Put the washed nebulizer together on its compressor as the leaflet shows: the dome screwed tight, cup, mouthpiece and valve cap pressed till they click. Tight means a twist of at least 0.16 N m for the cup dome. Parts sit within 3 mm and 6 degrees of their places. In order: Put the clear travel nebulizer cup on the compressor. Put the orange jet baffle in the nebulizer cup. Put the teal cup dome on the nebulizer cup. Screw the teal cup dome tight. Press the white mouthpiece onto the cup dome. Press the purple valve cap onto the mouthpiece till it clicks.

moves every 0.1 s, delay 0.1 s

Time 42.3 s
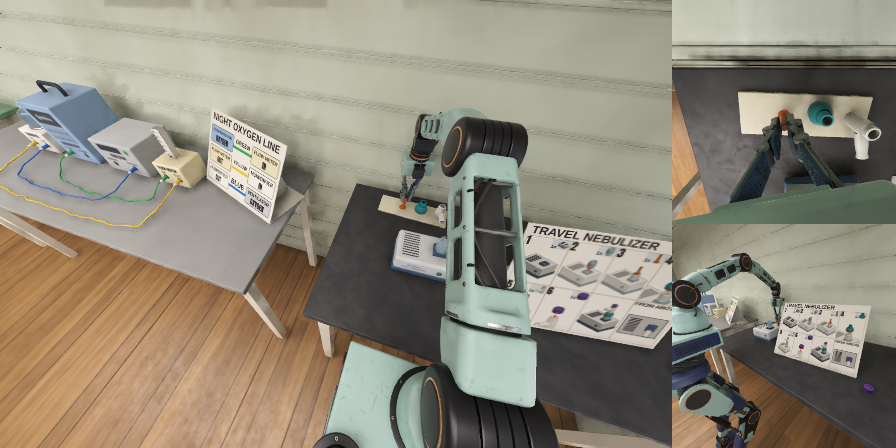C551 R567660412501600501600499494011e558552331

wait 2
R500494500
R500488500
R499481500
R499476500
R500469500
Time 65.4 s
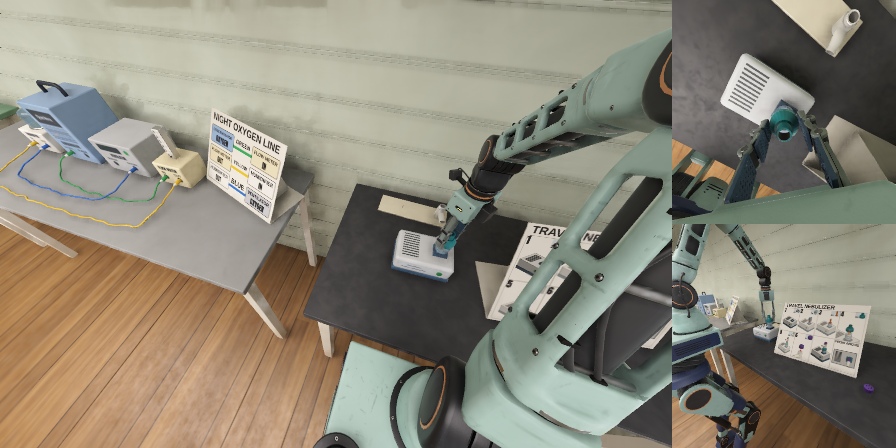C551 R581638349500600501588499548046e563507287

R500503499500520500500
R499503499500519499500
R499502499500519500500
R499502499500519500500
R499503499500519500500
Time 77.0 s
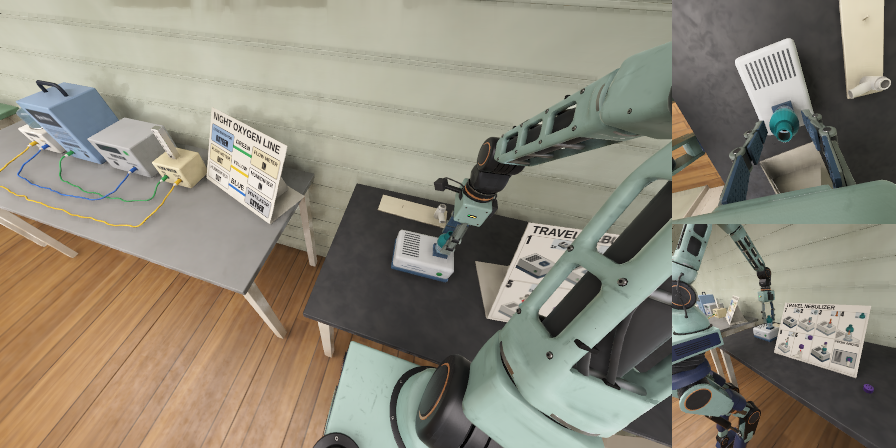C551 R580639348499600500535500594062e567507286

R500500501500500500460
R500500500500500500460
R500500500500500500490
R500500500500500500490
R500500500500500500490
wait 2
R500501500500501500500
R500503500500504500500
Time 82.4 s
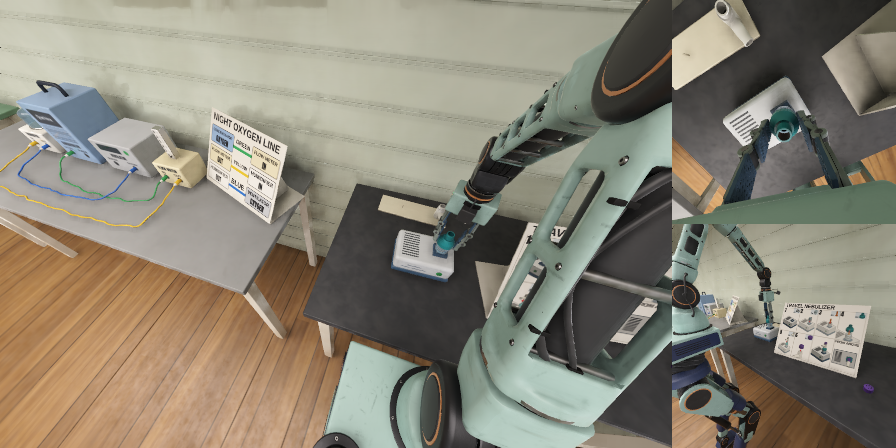C551 R582640350501600500580499440046e556507291

R499504500500512500500
R499504500500509500500
hold
hold
R499504500500501500500
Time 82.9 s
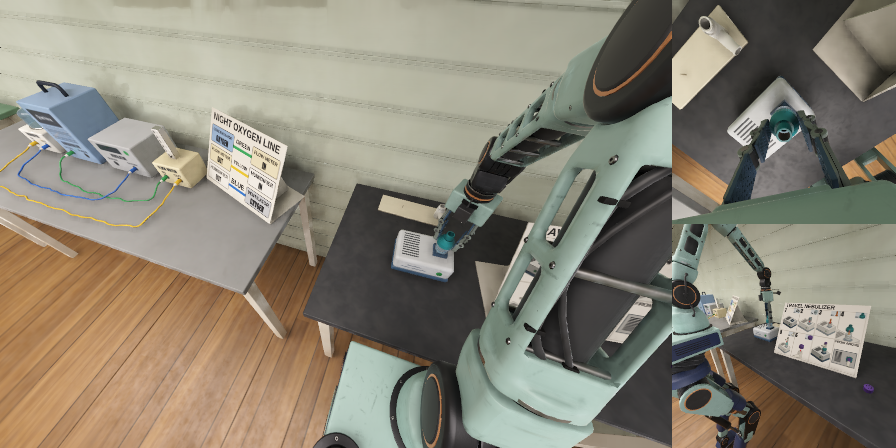C551 R583640350501600500571499429046e556507291

R499505500500503500500
R499504500500506500500
R499504500499508500500
R499504500499509500500
R499504500500510500500
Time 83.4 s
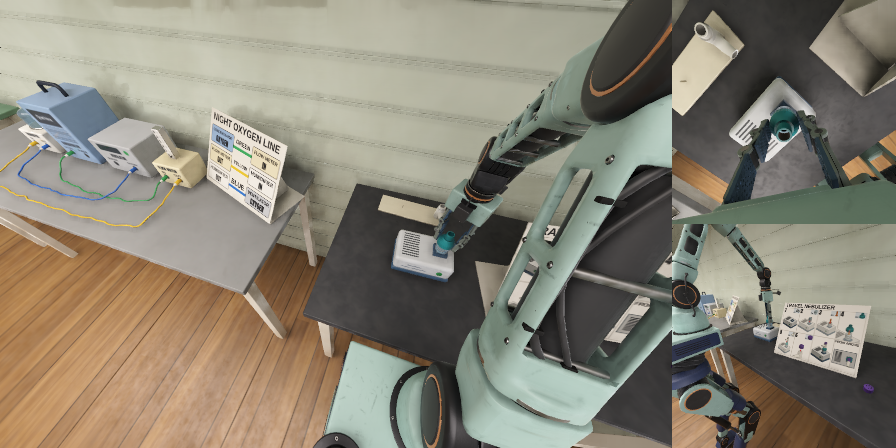C551 R583640350501600500565499424046e555507291

R499505500500510500500
R499504500500510500500
R499504500500511500500
R498504500500511500500
R499504500500510501500
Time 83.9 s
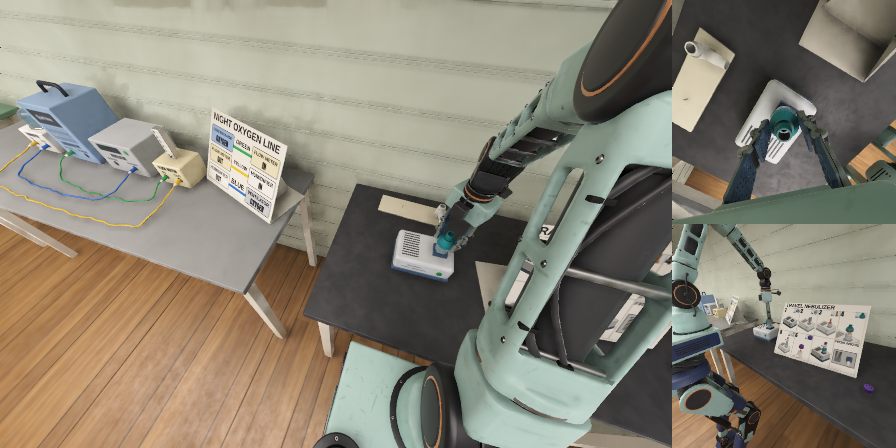C551 R583640350502600500548499412046e553507291

R499505500500510501500
R498504500500510500500
R498504500500510500500
R498504500500510501500
R498505500499510501500
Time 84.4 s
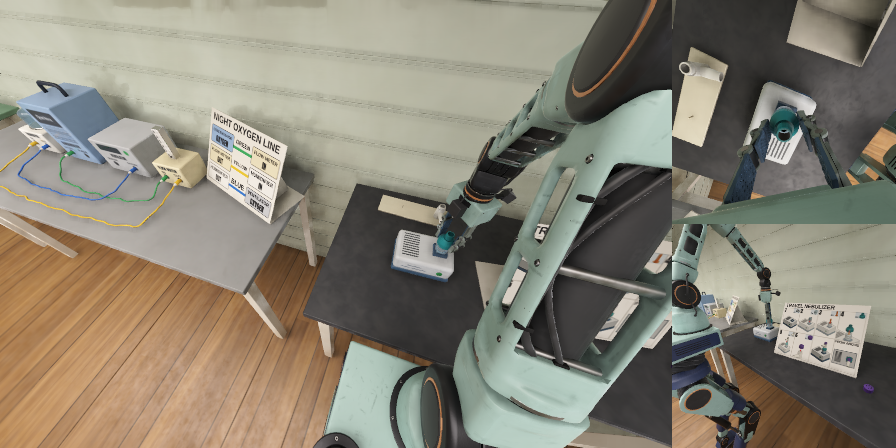C551 R583640350502600500531500405046e552507292

R498504500499510500500
R498504500500510500500
R498505500500510501500
R498504500500510501500
R498504500500510500500
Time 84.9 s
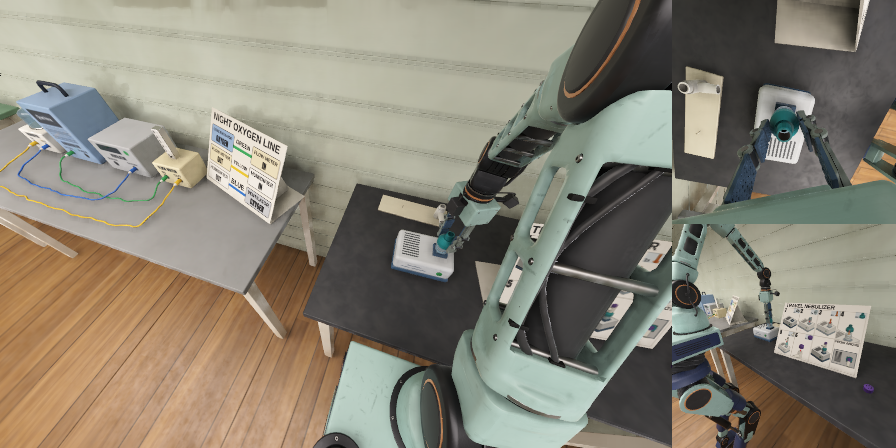C551 R584640350501600500515499401046e552507293

R498505500500510500500
R498504501500511501500
R498504501500510501500
R498505501500510500500
R498504501500510500500
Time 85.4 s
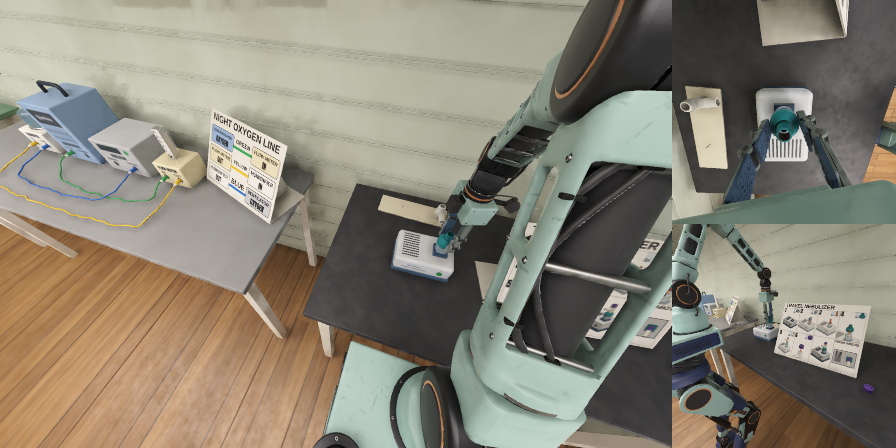C551 R584640349501600499496499400046e550508293

R498504501500510501500
R498504501500510501500
R498504501500510500500
R498505501500510500500
R498504501500510500500
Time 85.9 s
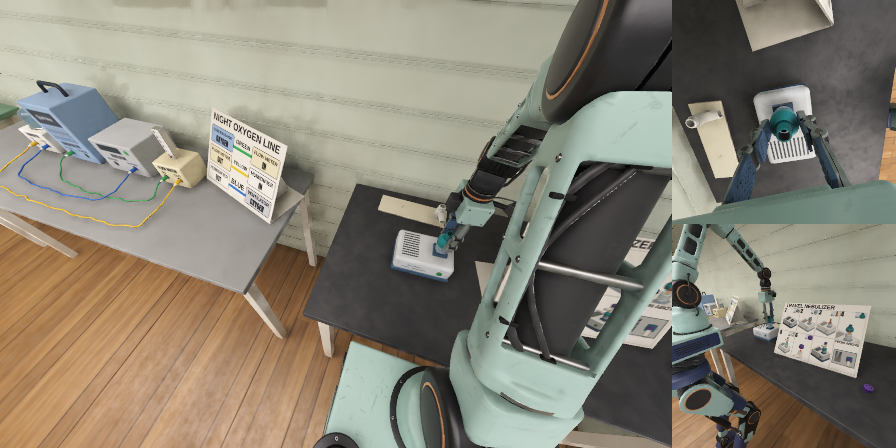C551 R584640349501600499478499402046e549508294

R498504501500510500500
R498504501500510501500
R498504501500510501500
R498504501500511500500
R498504501500511500500
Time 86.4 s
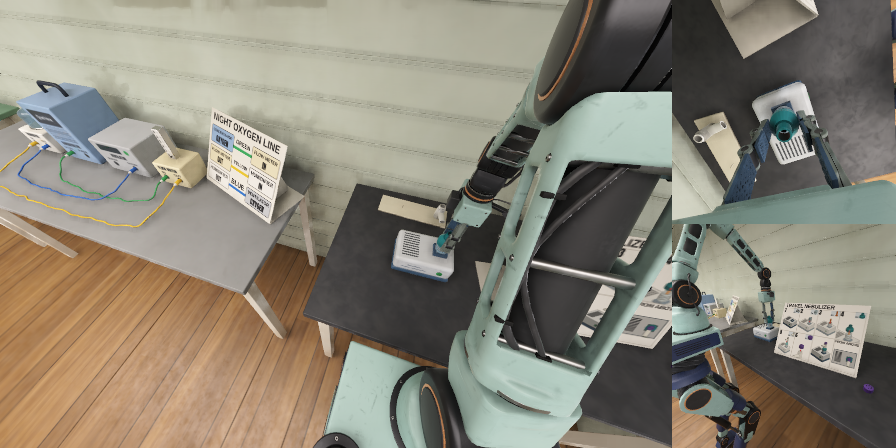C551 R584640349501600499458499409046e547508294

R499504501500510500500
R498504501500510500500
R498505501500510500500
R499504501500508501500
R499504501500505501500
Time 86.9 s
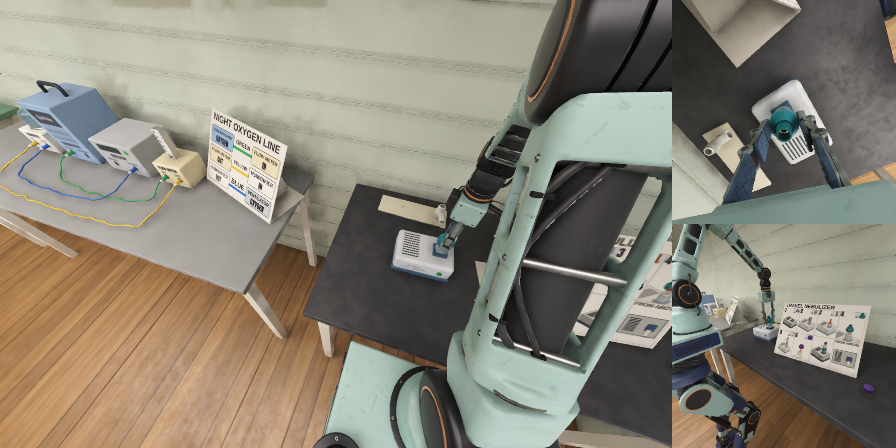C551 R584640348501600499443499418046e546508295

R500501501500499500500
hold
hold
R500501501500499500500
hold
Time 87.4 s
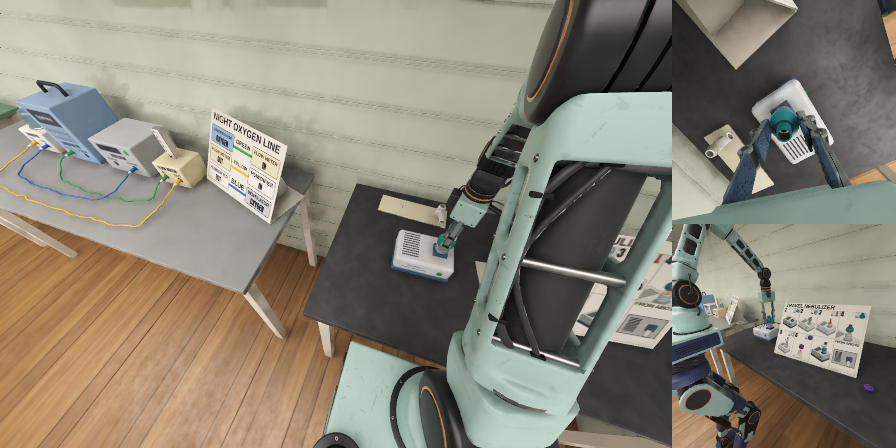C551 R584640348501600498443499418046e546508295

hold
R500502501500500500500
R500503501500501500500
R500504501
R500504501500501500500
R500504501500502500500
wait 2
R500504501500502500500
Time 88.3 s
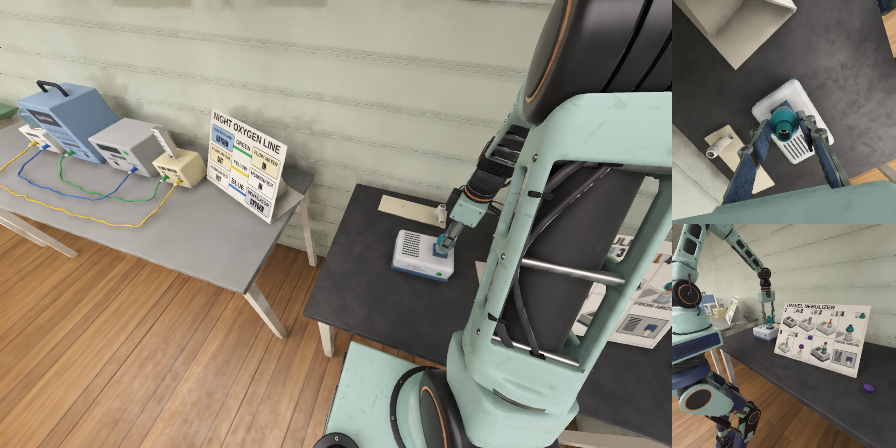C551 R584640348501600498442499419046e546508295

hold
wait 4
R500505501500501500500
hold
R500504501500502500500
hold
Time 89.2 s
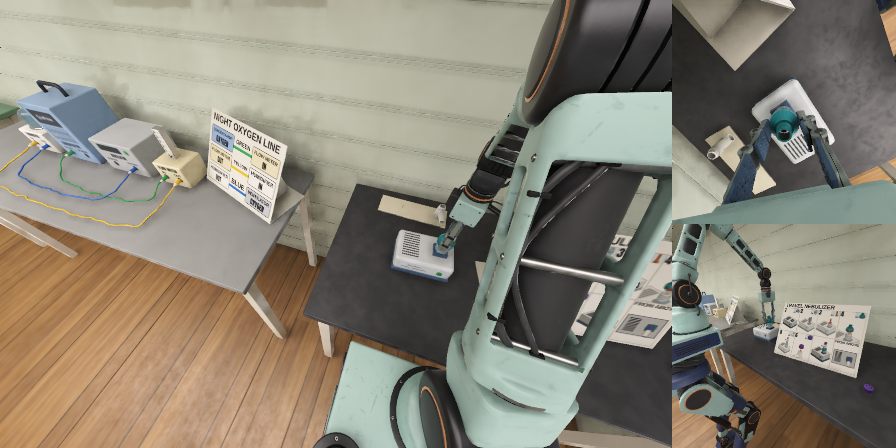C551 R584640348501600498440499420046e546509295

hold
hold
R500504501500502499500
hold
R500504501500501500500
hold
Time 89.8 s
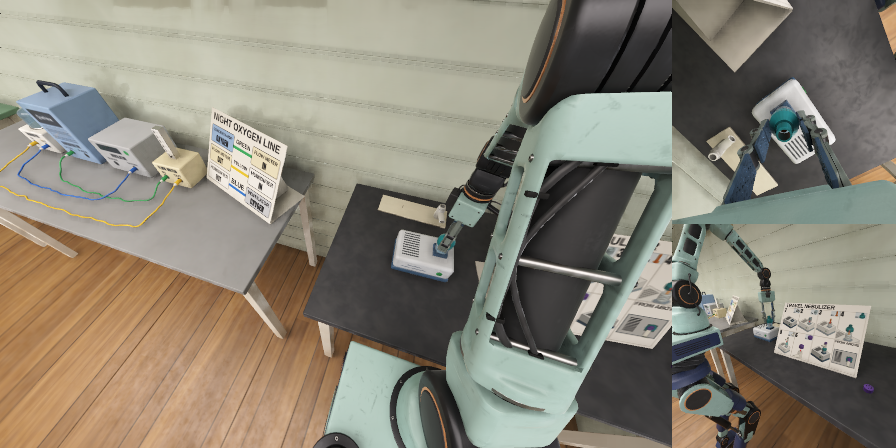C551 R584640348501600498439499421046e546509295

hold
hold
R500505501500501500500
hold
R500504501
hold
R500504501500502500500
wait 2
R500504501500502500500
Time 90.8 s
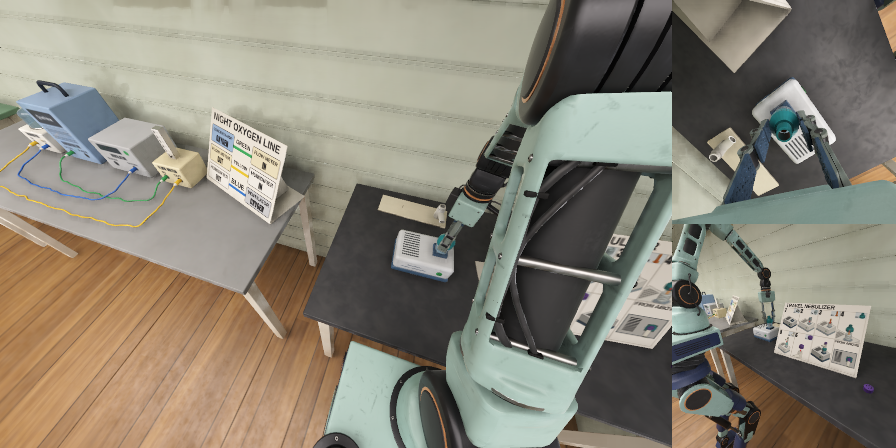C551 R584640348501600498438499422046e546509295

hold
hold
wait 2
R500505501500502500500
hold
R500504501
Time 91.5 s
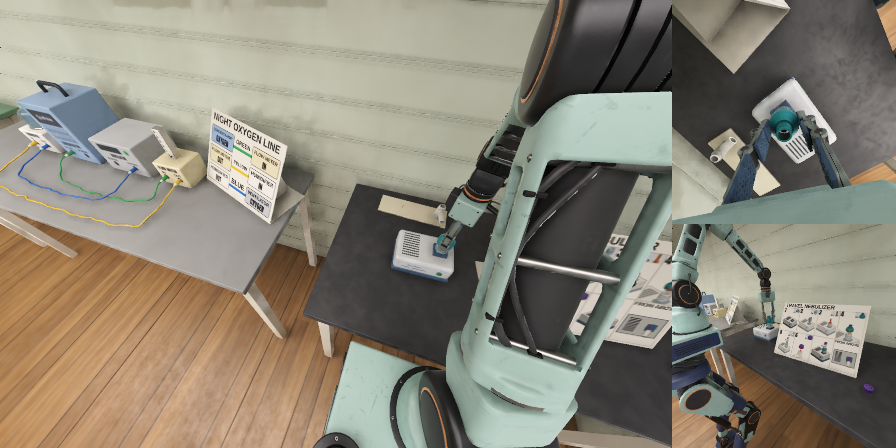C551 R584640348501600498436499423046e546509295

hold
R500504501500502500500
hold
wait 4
R500504501501502500500
hold
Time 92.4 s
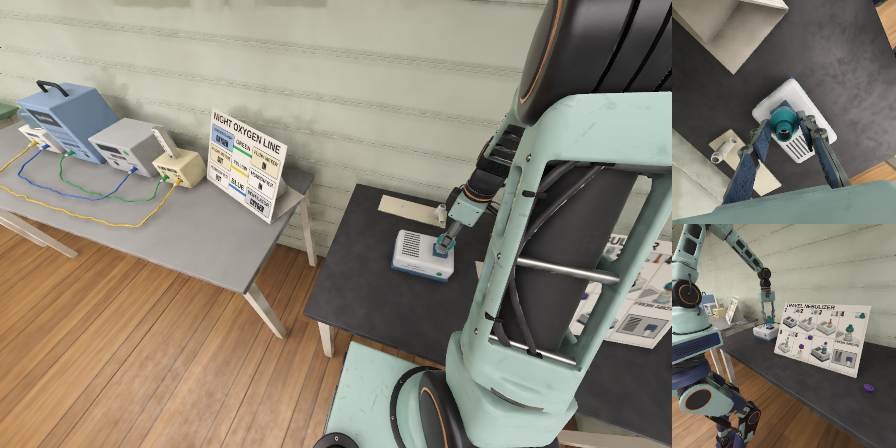C551 R584640348501600498435499424046e546509295

R500504501500502500500
hold
hold
R500505501500502500500
hold
R500504501
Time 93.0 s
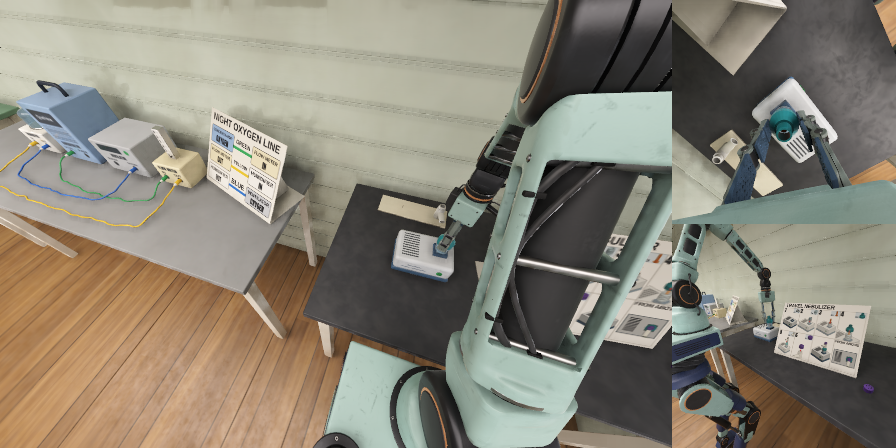C551 R584640348501600498434499425046e546509295

hold
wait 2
R500504501500502500500
hold
R500504501500502500500
R500504501500502500500
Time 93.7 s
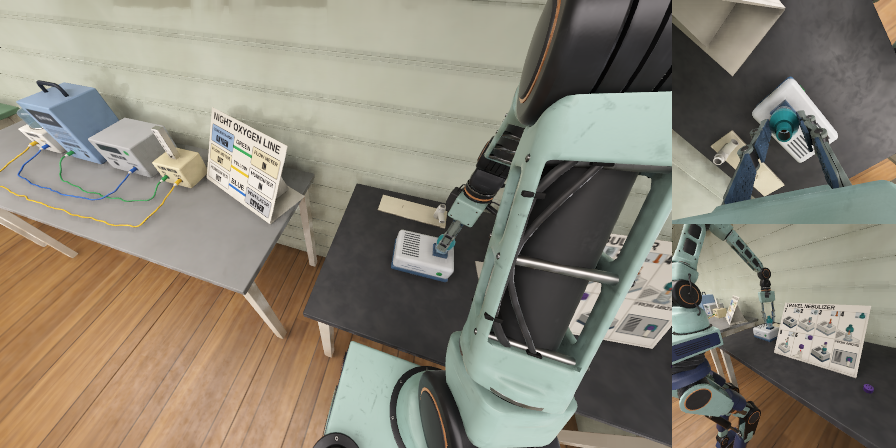C551 R584640348501600498433499426046e545509295

R500504501500502500500
R500505501500502500500
R500504501500502500500
R500504501500502500500
R500504501500502500500
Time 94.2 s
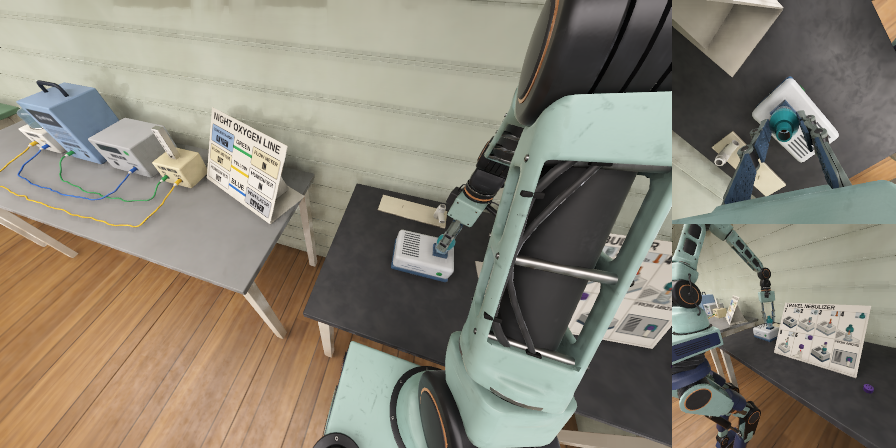C551 R584640348501600498431499428046e545509295

R500504501500502500500
R500505501500502500500
R500504501500502500500
R500501501500500500500
hold
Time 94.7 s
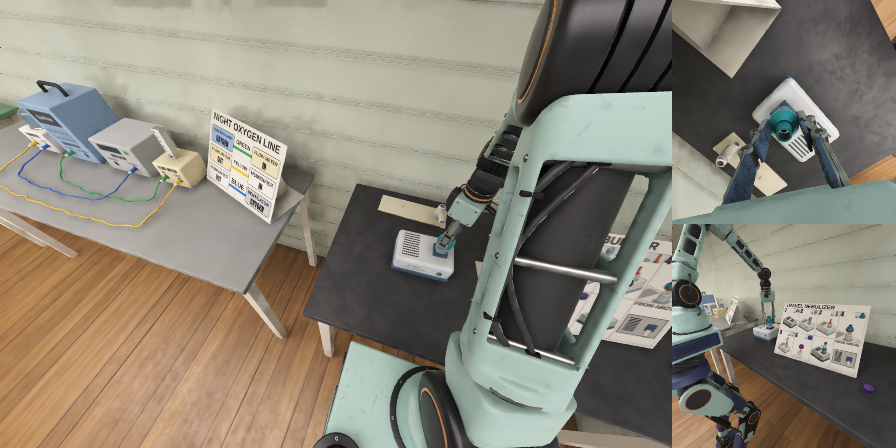C551 R584640348501600498430499428046e545509295

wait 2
R500501501500500500500
hold
R500501501500501500500
R500501501500502500500
R500502501500503500500
R500502501500503500500
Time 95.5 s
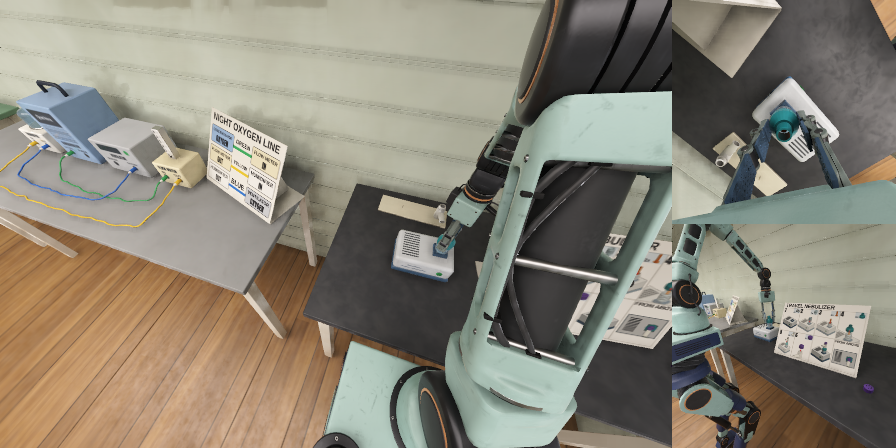C551 R584640348501600498430499429046e545509295

R500502501500503500500
R500503501500503500500
hold
R500503501500502500500
hold
R500503501500502500500
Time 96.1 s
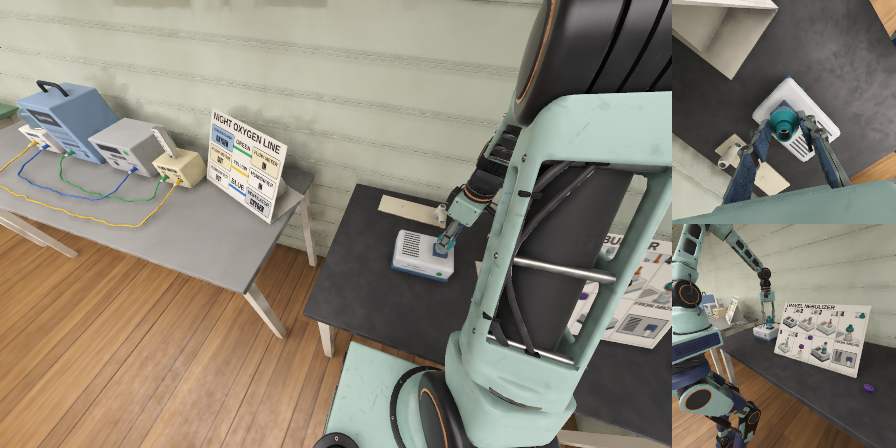C551 R584640348501600498428499431046e545509296

hold
hold
R500503501500502500500
hold
hold
R500503501500502500500
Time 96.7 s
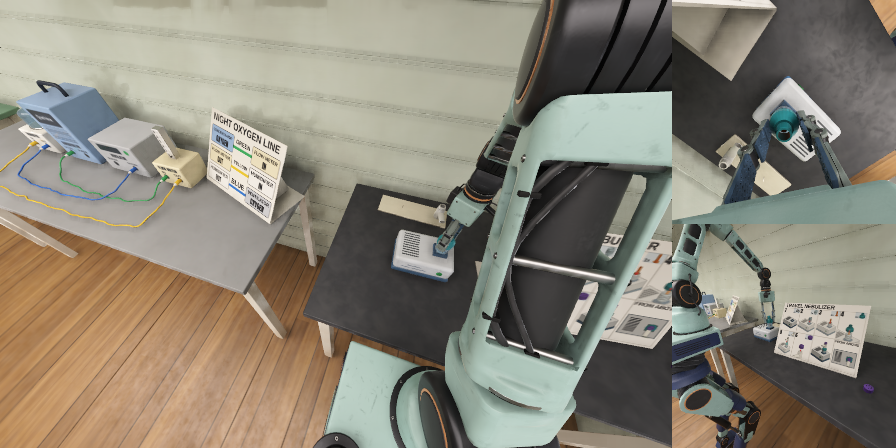C551 R584640348501600498427499432046e545509296

hold
R500503501500502500500
R500503501500503500500
hold
hold
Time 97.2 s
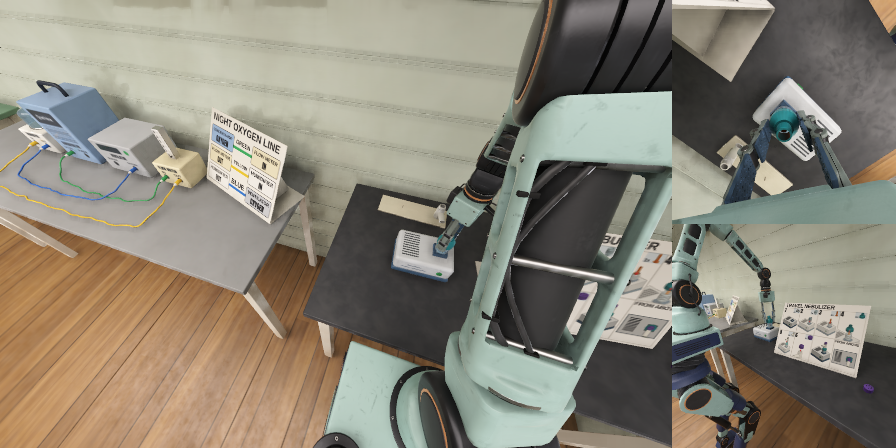C551 R584640348501600498425499434046e545509296

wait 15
R500502501500501500516
R500501501
R500500500
hold
hold
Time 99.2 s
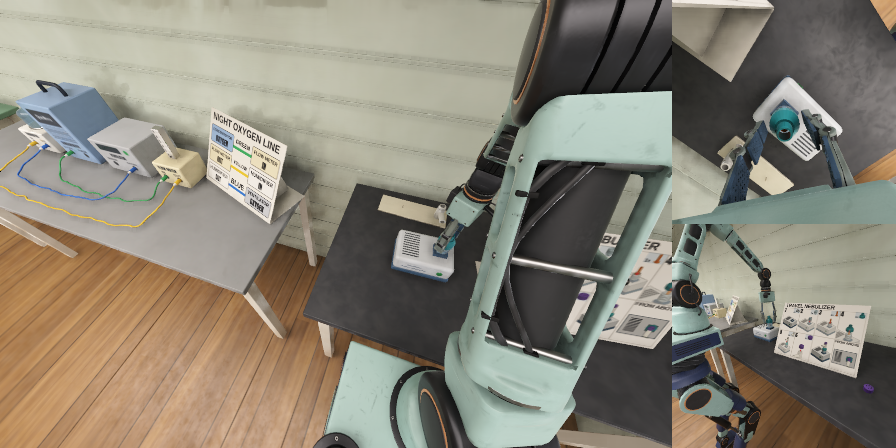C551 R584640348501600498425499434062e545509295

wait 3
R500497500
R500494500
R500491500
R500489500
R500485500500498500500
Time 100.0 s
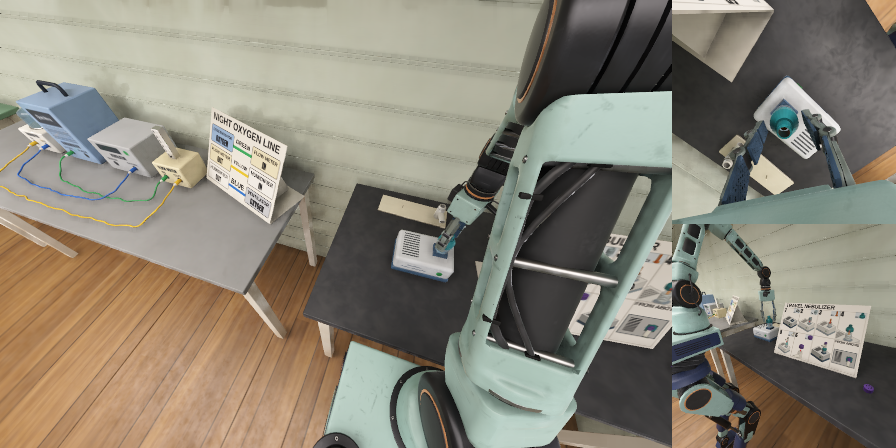C551 R584637348501600498425499434062e544507293

R500483500500495500500
R500482500500489500500
R501482500500484500500
R501482502500482500500
R502482505499482500500
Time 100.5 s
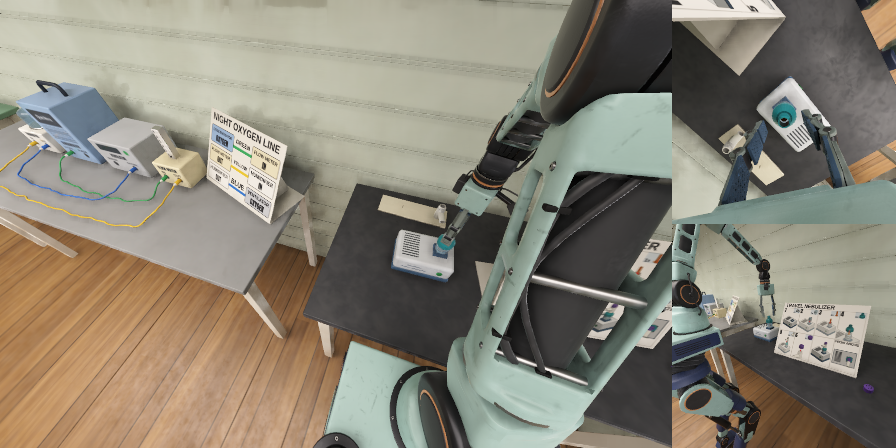C551 R584628348501600499438500421062e545504287

R503485509499482500500
R504488513500482500500
R504493515500482501500
R506498516500482501500
R506501518500482500500
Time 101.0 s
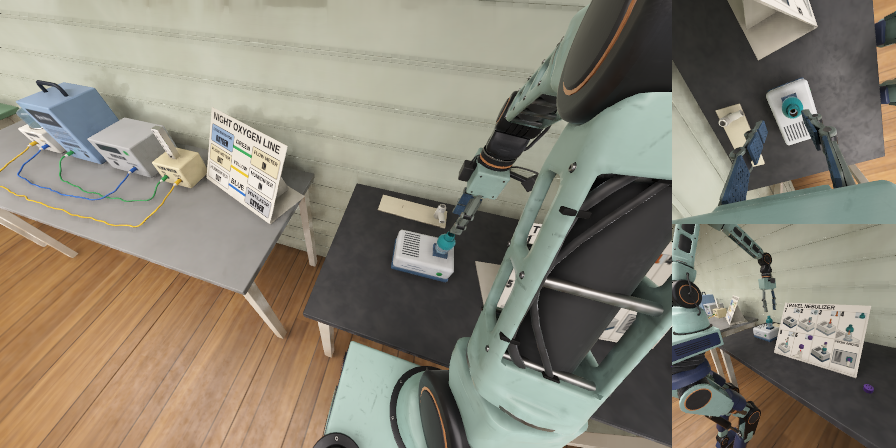C551 R586621354501600499465499406062e546505288

R506502518500482500500
R506503517500482500500
R506504517501482500500
R506504517501482500500
R506503517500483500497
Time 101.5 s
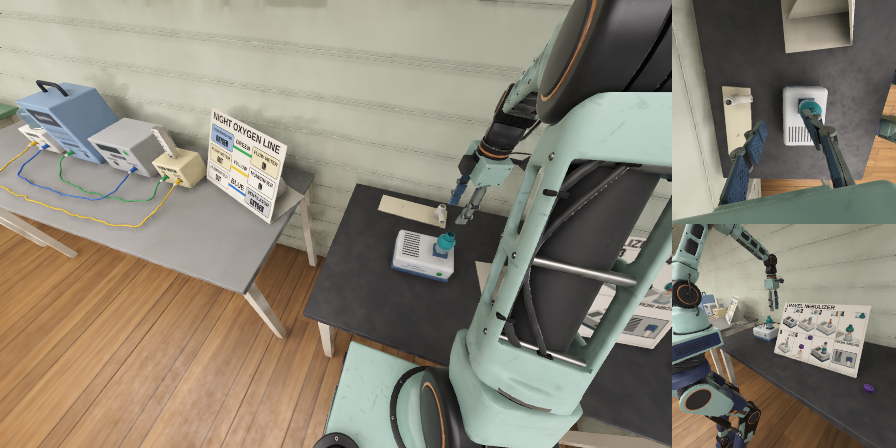C551 R589622364501600499500499400062e550509295

R506503518500483500500
R505504518500482500497
R506504517501482500500
R506503517501482500500
R506503517500482500500
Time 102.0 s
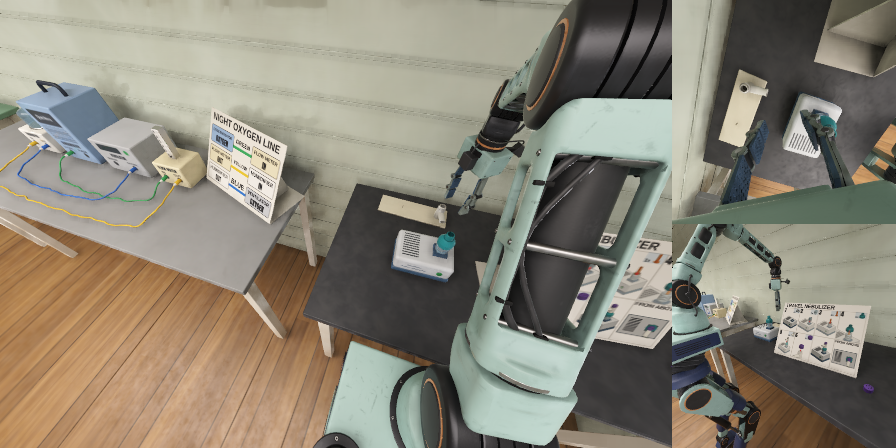C551 R592625375501600499536499407058e555515303

R505503518500482500497
R506503518501482500500
R506503518501482500500
R507504517500482500500
R506504517500482500500
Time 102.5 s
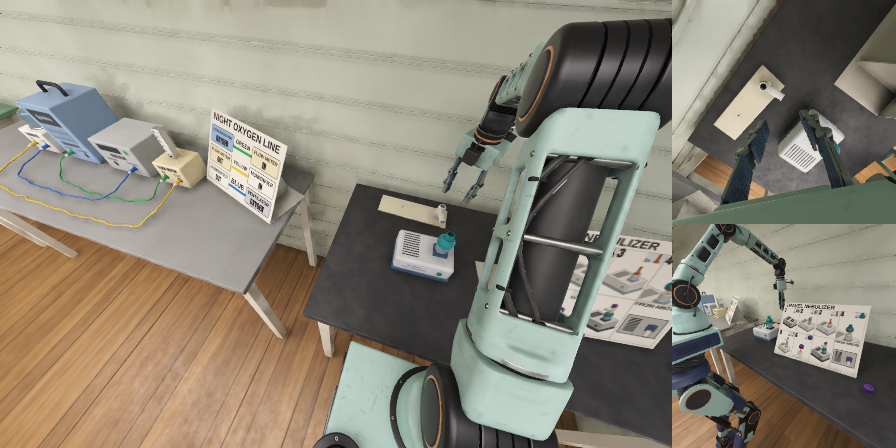C551 R594626384501600500563499423055e559521309

R506504517501482500500
R505504516501482500496
R505507516500482500500
R505509515500482500496
R504512513501483500500
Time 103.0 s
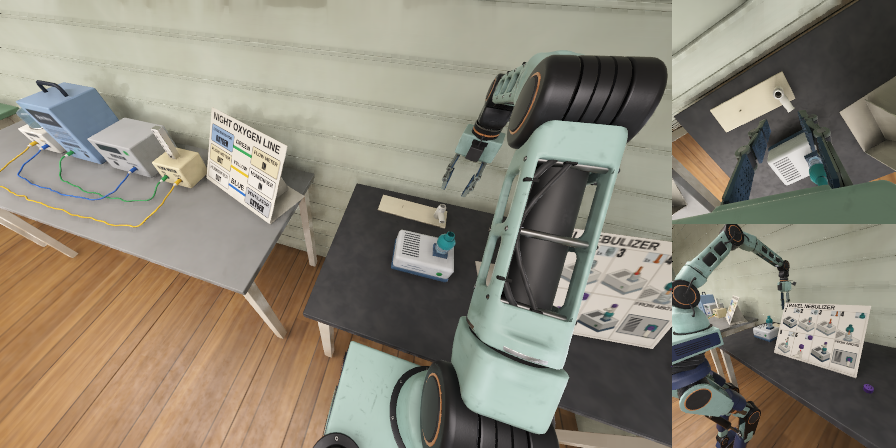C551 R597628393501600500586499449051e564529315

R505513510501483500500
R504516508500483500500
R503517506500485500500
R501518504501491500500
R501517502
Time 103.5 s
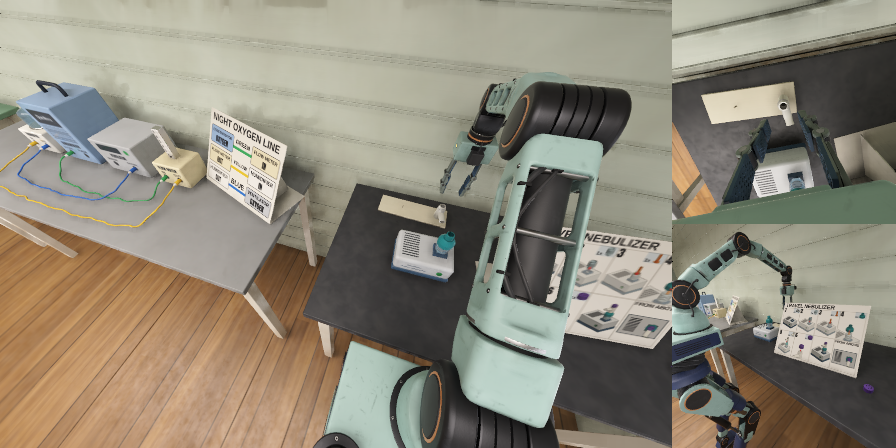C551 R598636398501600500598499478050e568536319

R501518501
R501518501
R500516501
R500513501
R500510500
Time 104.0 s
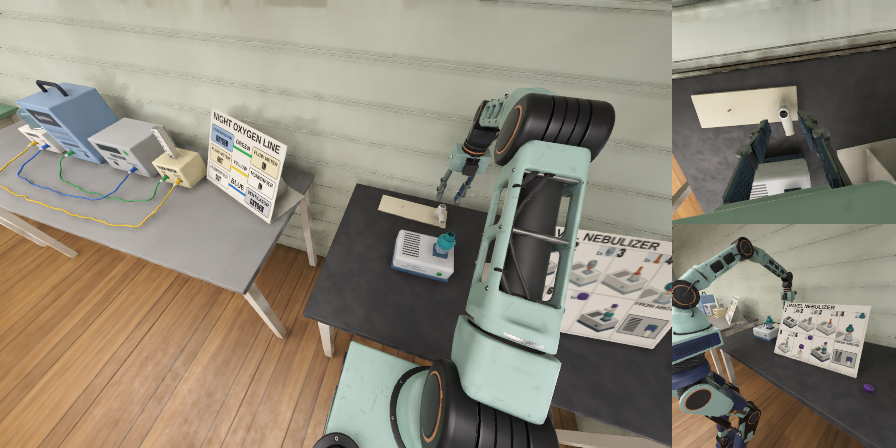C551 R598646399501600501598500481050e570541322

R500507500
R500503500
R500501500
hold
hold
R500502500
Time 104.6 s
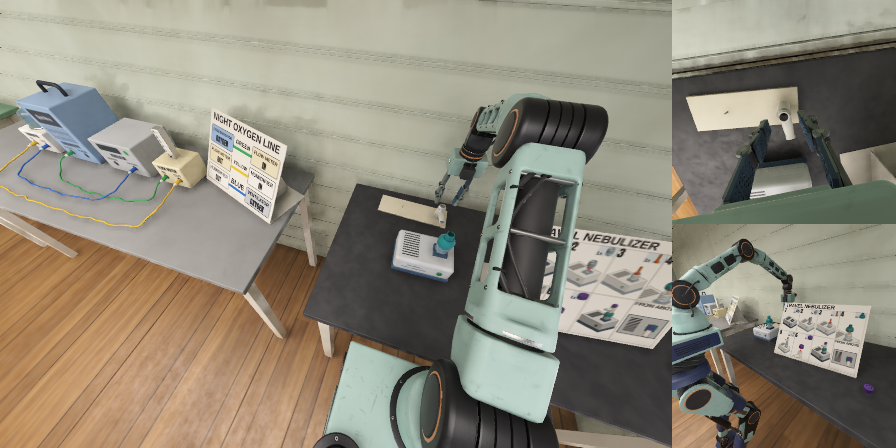C551 R599649399501600501598500481050e570542323

R500505500
R500509500
R500511500
R500514501
R499517501
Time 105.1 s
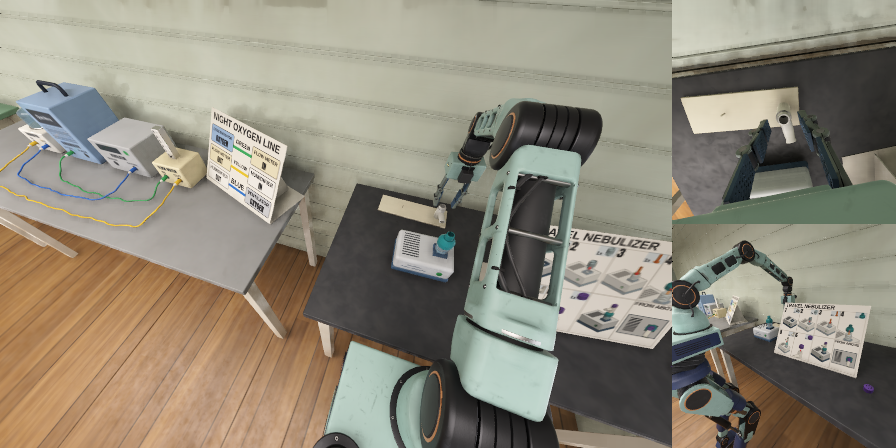C551 R599654399501600501598500481050e570544324

R499518500
R500517500
R501514500
R500512500
R500509501
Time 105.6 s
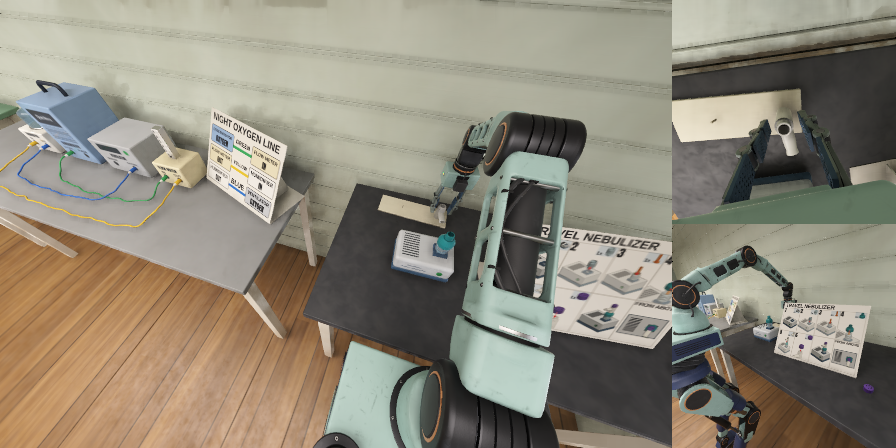C551 R598662399501600501598500481050e571548326

R500507500
hold
hold
hold
R500500500500500500460
R500500500500500500460
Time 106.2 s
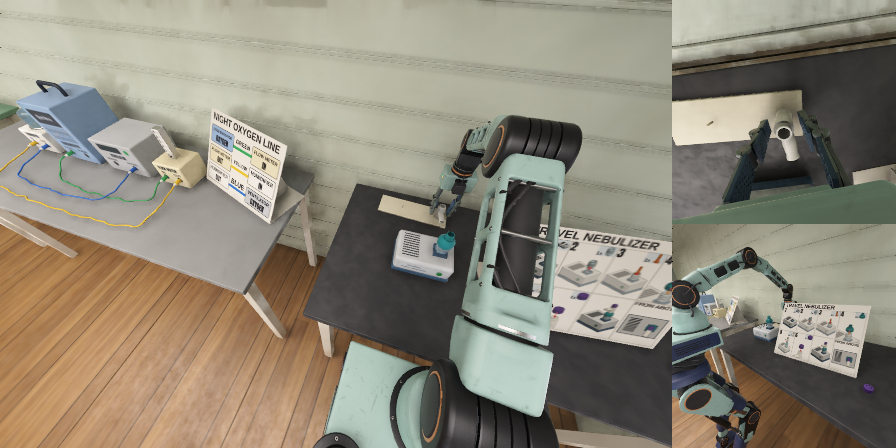C551 R598664399501600501598500481050e571549326

R500500500500500500460
R500500500500500500460
R500500500500500500469
hold
hold
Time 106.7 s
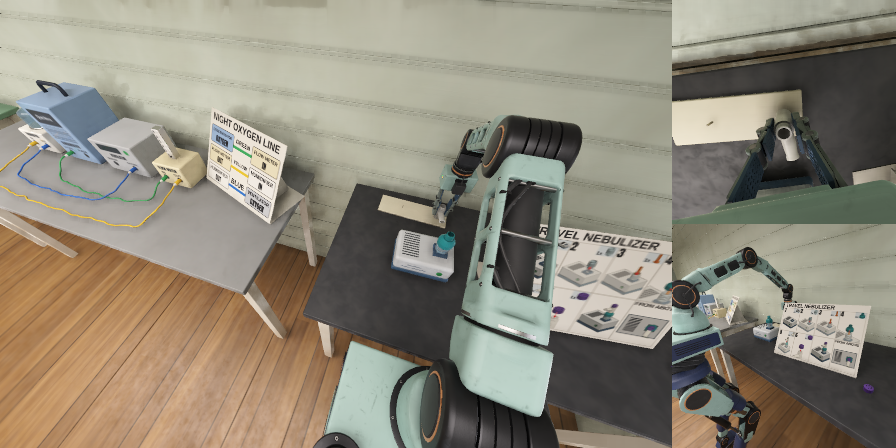C551 R598664399501600501598500481028e571549326

hold
R500495500
R500489500
R500482500
R500476500
R500469500
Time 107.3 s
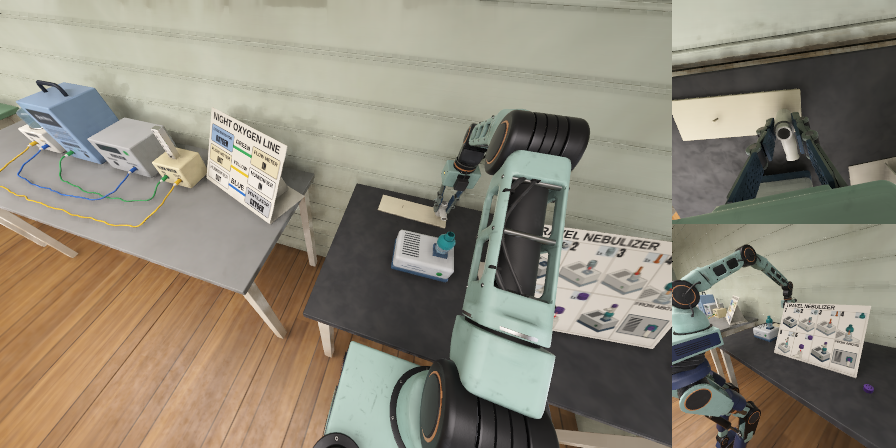C551 R598657399501600501598500481028e570545324

R500465500499500500500
R500463500
R499463499
R498464495500501500500
R496465491500502500500
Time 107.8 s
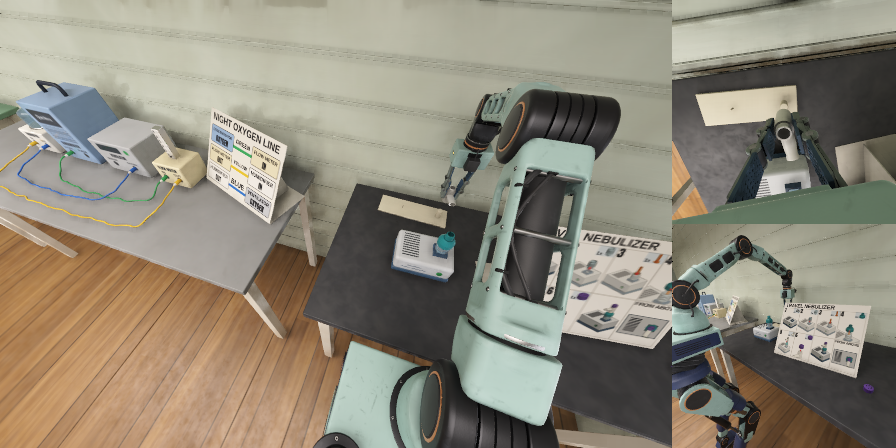C551 R598637399501600501598499480028e568536319

R494470483499502500500
R492475477499502500500
R490480471
R489485468500501500500
R488488467499502500500
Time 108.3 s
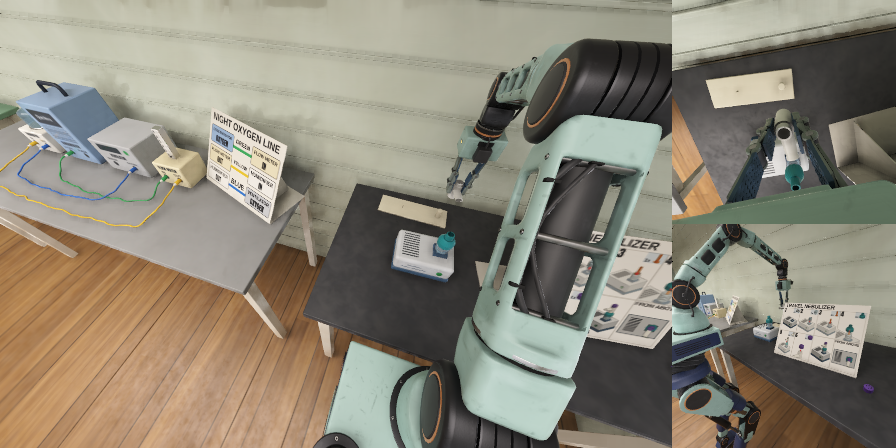C551 R594625387501600501597499477028e565524310

R488489467
R488489467499501501500
R488489466499502501500
R488489466
R488489466499501500500
